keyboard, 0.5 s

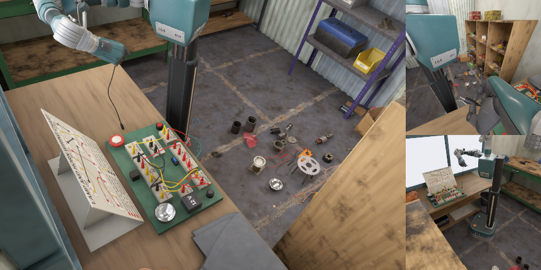R -223 672 960, 6 80 60, 100 -1 -9, 0, tips 18 35 106, 19 56 108, 7 45 63, -10 43 56, -22 42 51. Base. Camera 1791, 10 74 67, 99 -14 0

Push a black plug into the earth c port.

> a4 r2 w5
